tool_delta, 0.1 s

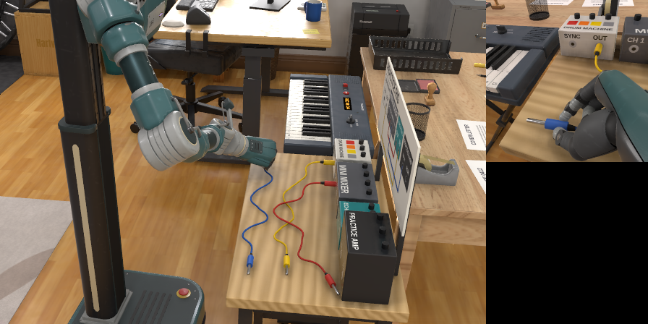R 76 801 1465, 12 74 66, 99 -7 -10, 2, tips 16 35 123, 16 58 125, 7 45 63, -10 42 56, -22 42 52. Base. Camera 832, 1 49 87, 100 -2 0

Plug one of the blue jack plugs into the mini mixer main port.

R507500493500500500498t500505499i500496499m500500500r500500500l500500500 B500500500
